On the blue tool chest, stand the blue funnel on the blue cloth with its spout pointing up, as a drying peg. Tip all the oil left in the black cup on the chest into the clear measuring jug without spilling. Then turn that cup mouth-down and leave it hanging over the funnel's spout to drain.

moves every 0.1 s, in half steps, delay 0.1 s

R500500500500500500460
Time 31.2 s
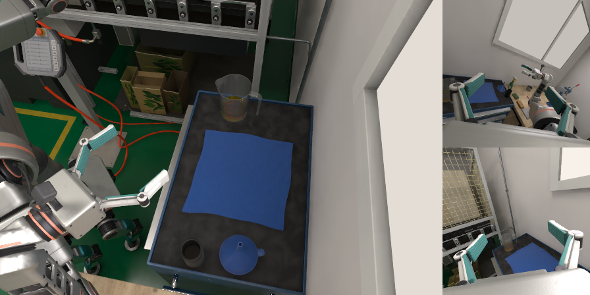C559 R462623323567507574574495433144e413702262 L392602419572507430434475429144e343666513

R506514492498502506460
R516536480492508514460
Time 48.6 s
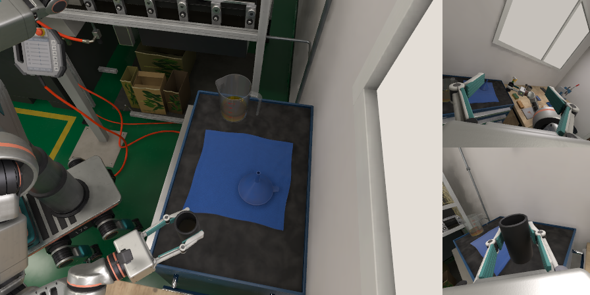C559 R480688309583511555555500417058e356727264 L392602419572507431434475429144e343666513

R487432614500470500500
R487444620502470500500
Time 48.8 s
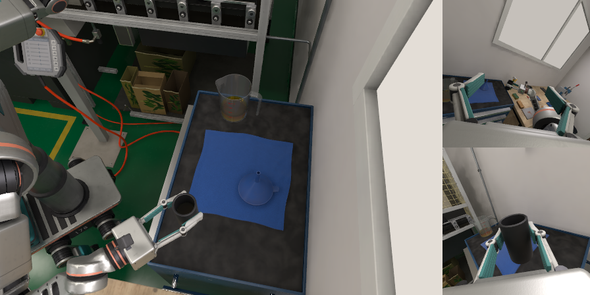C559 R479680318577511562563500422058e363724260 L392602419572507431434475429144e343666513

R489454624502470498500
R491462626500470498500
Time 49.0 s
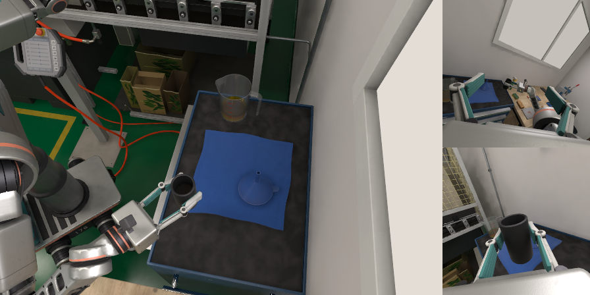C559 R478675328571511569569500428058e371721258 L392602419572507431434475429144e343666513

R495472628500470498500
R499480630500470500500
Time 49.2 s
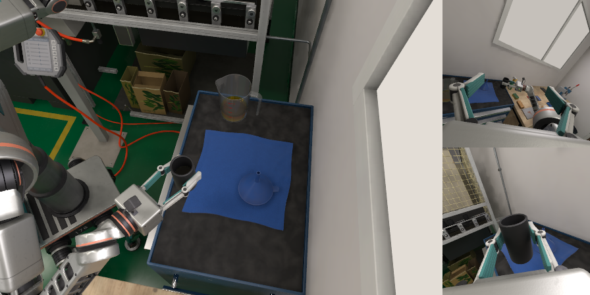C559 R477671340565511576576500435058e379719257 L392602419572507431434475429144e343666513

R503490630500470500500
R507494630500470500500
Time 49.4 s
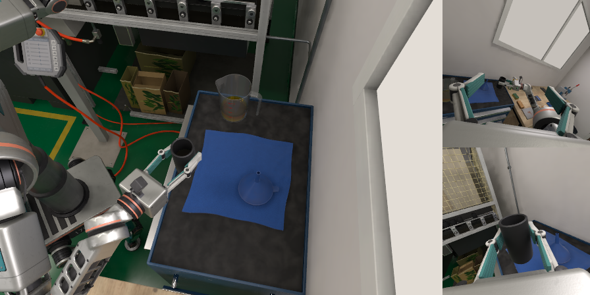C559 R477669351557511581582500442058e388715257 L392602419572507431434475429144e343666513

R511500628502472500500
R515506628502472502500
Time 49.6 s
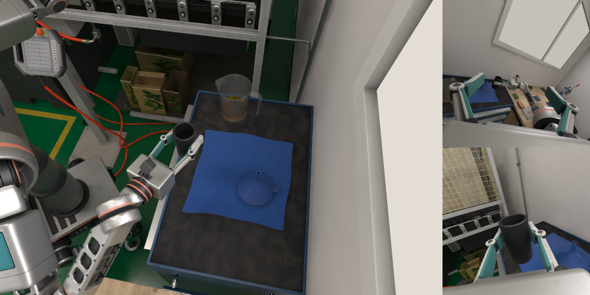C559 R477669363549511586587500450058e397711258 L392602419572507431434475429144e343666513

R517510624504472506500e597456538
R517512620504472508500e595464550
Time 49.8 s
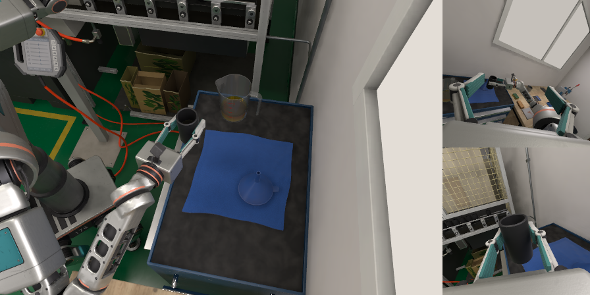C559 R479669375541511590591501458058e406706260 L392602419572507431434475429144e343666513

R519516615506474512500e589474562
R521518613506474516500e584494580
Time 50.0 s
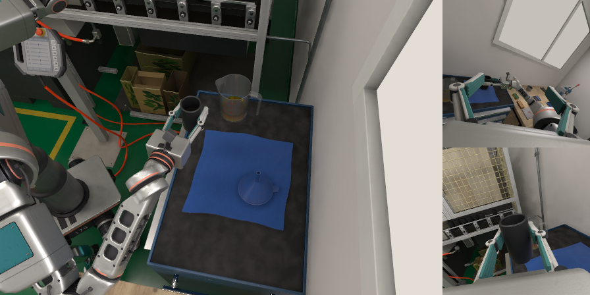C559 R480670386533511594594504467058e415702264 L392602419572507431434475429144e343666513

R523520615506474520500e578516602
R523522621505472524500e573530624
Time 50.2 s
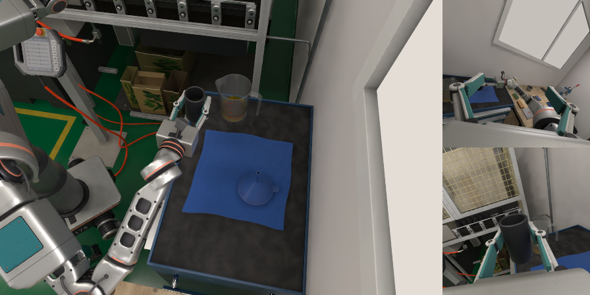C559 R482672396525511596596509474058e423701270 L392602419572507431434475429144e343666513

R523524621503474524500e565530630
R521524615503478522500
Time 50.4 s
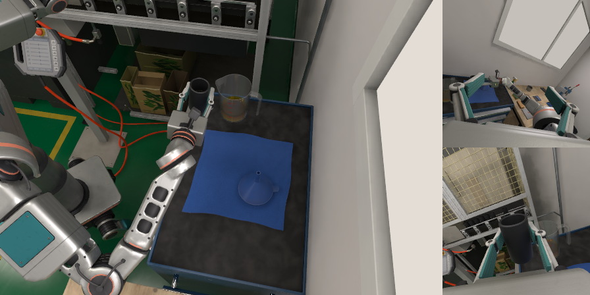C559 R484674406516511598597516483058e429704281 L392602419572507431434475429144e343666513

R520522603502482520500
R516520588502488518500
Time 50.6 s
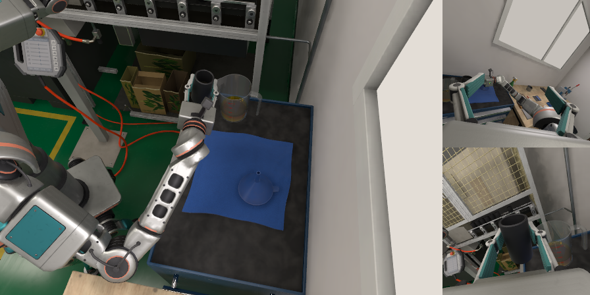C559 R487676417507511599597523491058e435706292 L392602419572507431434475429144e343666513

R514516572502492514500
R513514556502496512500
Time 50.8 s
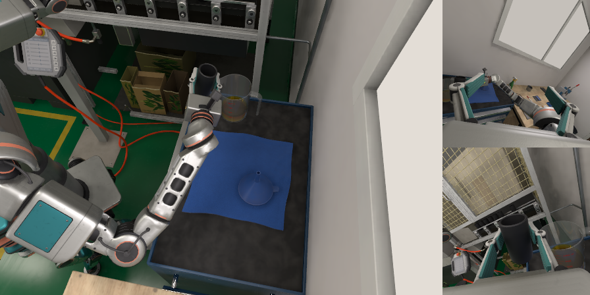C559 R488678425502511599596529495058e438707301 L392602419572507431434475429144e343666513

R509510538
R504504520500500504500
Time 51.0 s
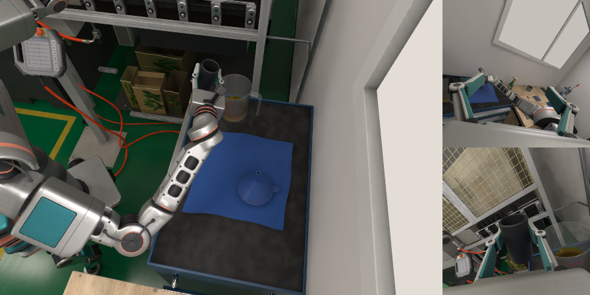C559 R489680430499510599595533497058e439707307 L392602419572507431434475429144e343666513

hold
hold
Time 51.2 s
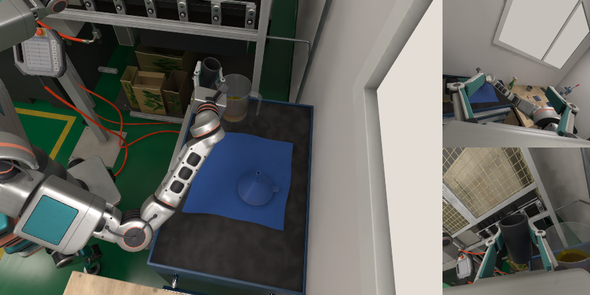C559 R490680433499510599594534497058e440707309 L392602419572507431434475429144e343666513

hold
R500500500500500502500
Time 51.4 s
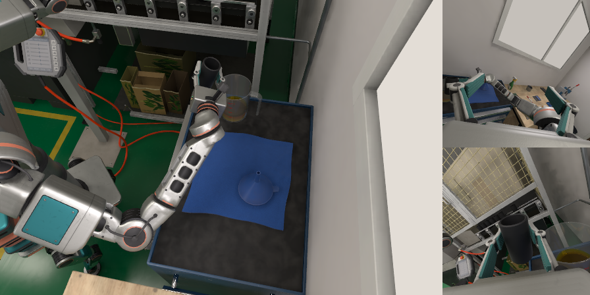C559 R490680433499510599594534497058e440707309 L392602419572507431434475429144e343666513

R502502500502500514500
R506504500501500526500
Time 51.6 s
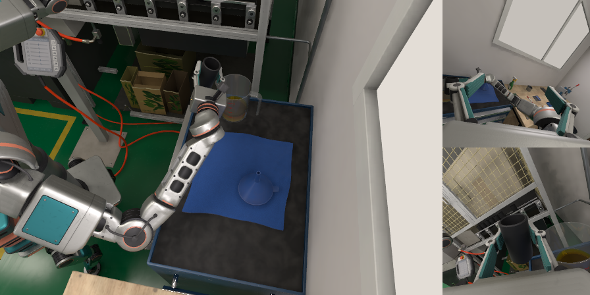C559 R490680433499510599594534497058e440707309 L392602419572507431434475429144e343666513

R508504500501500536500
R510504500501500542500
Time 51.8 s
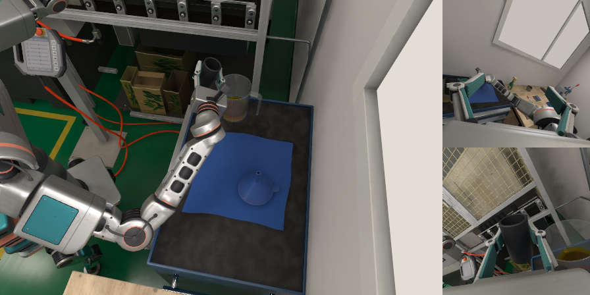C559 R490681433498510600591541497058e440707309 L392602419572507430434475429144e343666513

R510506500501500544500
R512506500501500544500
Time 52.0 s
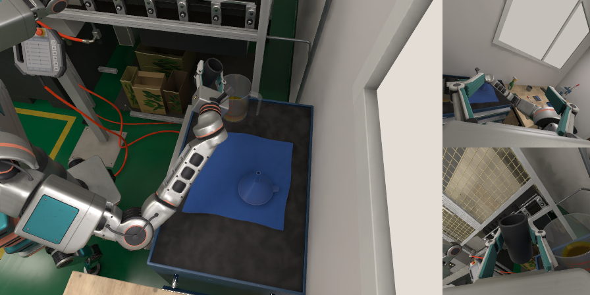C559 R491681433497509600584555498058e440707311 L392602419572507431434475429144e343666513

R514504500501500542500
R514502500501500540500
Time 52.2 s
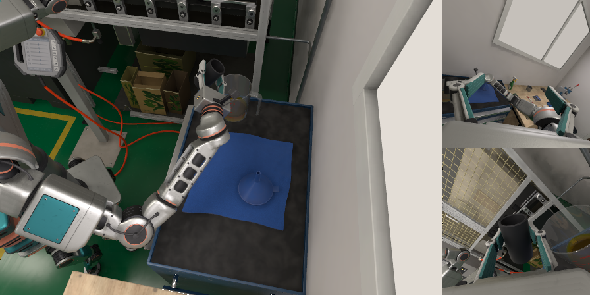C559 R492682433496508600577563498058e440707311 L392602419572507431434475429144e343666513

R512500500501500538500
R510500500501500534500
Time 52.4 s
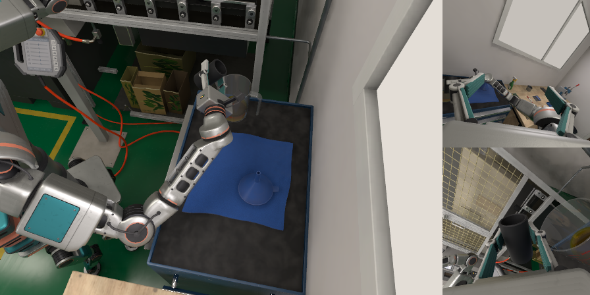C559 R494682433495507600569573498058e441707312 L392602419572507431434475429144e343666513

R510500500501500532500
R508498500501500530500
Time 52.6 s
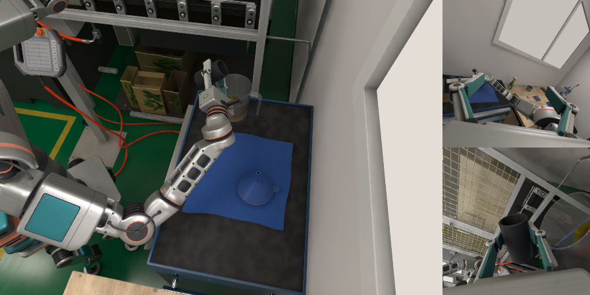C559 R495682433494506600560580499058e441707313 L392602419572507431434475429144e343666513

R508496500501500530500
R508496498499500530500
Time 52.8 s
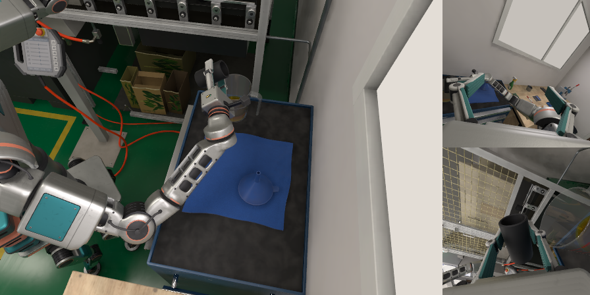C559 R495682433493505600550586499058e441707314 L392602419572507431434475429144e343666513

R508496498499500530500
R510496498501500530500
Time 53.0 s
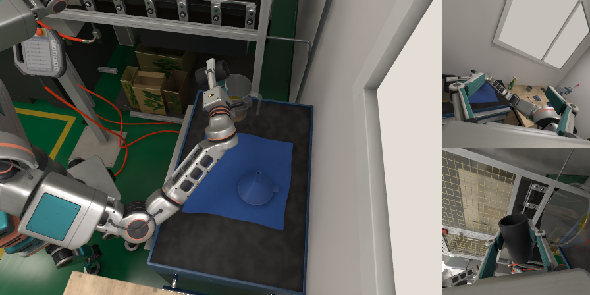C559 R496682433493504600542591499058e442706315 L392602419572507431434475429144e343666513

R510496500501500530500
R510496500501500530500
